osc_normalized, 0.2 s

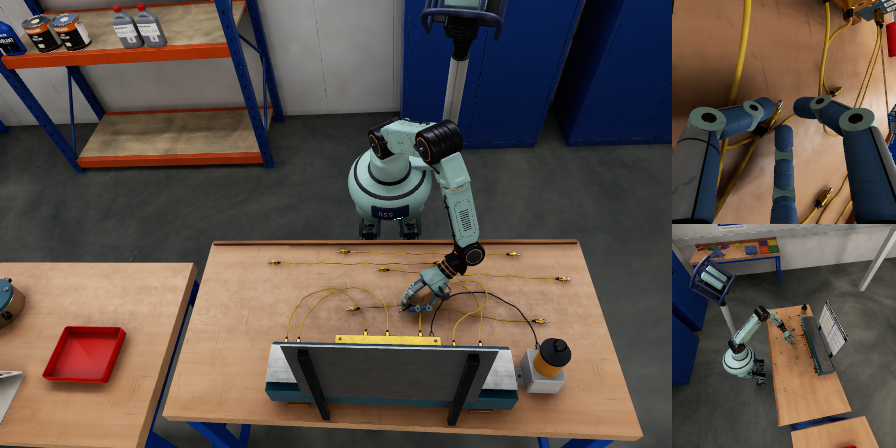R 511 48 33, 42 -72 -54, -61 -67 42, 21, tips 0 -18 147, 16 9 147, -16 9 146. Base. Camera 1204 -18 1310, -62 -11 -78, -6 99 -10

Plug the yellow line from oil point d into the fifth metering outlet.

[-0.010, -0.019, -0.021, 0.000, 0.000, 0.061, 0.84, 0.000, 0.015, 0.000, -0.013, -0.007, 0.000, 0.012, -0.006, 0.000, 0.000, 0.000, 0.000]
